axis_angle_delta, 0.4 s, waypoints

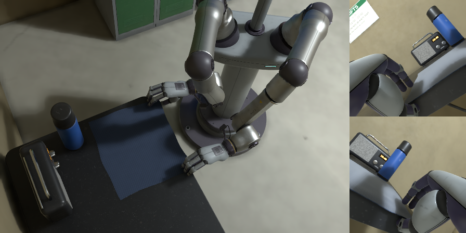R 367 -398 747, 22 -67 -71, 21 -68 71, 30, tips 17 29 137, 25 75 138, 6 76 138, -14 78 134. L 621 -237 749, 38 -59 -71, -38 60 -70, 35, tips 17 -25 137, 25 -77 138, 5 -77 138, -14 -78 134. Camera 1124 -341 2137, -45 2 -89, -9 99 7

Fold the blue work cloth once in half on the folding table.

right position: -0.2 0.3 0.4; rotation: -0.11 0.54 -0.83 0.2; gripper: 1.3; thumb: 0.0 0.9 0.0; index: -0.1 -1.0 0.0; middle: 0.0 -1.0 0.0; ring: 0.0 -1.0 0.0
left position: -0.2 0.3 0.5; rotation: 0.91 0.41 0.06 0.4; gripper: 2.3; thumb: 0.0 -0.5 0.0; index: 0.0 0.8 0.0; middle: 0.0 0.7 0.0; ring: 0.0 0.8 0.0
